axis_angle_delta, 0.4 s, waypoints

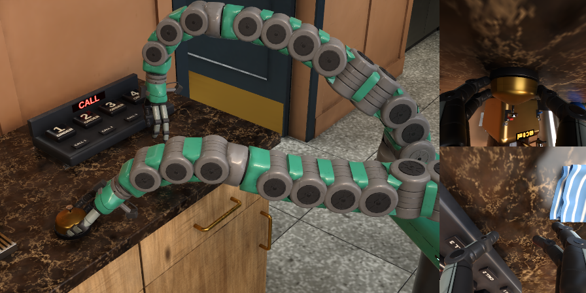R 726 -520 53, 15 2 -99, -17 99 0, 72, tips 0 -32 146, 12 72 147, -12 41 146. L 985 -188 28, 70 -30 -64, 39 92 0, 73, tips 0 47 145, 12 -45 146, -12 -41 146. Camera 991 961 907, -26 -81 -53, -95 31 -1

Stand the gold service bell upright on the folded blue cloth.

right position: 0.0 0.0 0.0; gripper: 7.1; thumb: 0.0 0.0 0.0; index: 0.0 0.0 0.0; middle: 0.0 -0.1 0.0
left position: -0.2 0.1 1.2; rotation: 0.58 -0.81 -0.02 0.2; gripper: 2.5; thumb: 0.0 -2.7 -0.4; index: 0.0 2.2 -0.2; middle: 0.0 2.1 -0.3
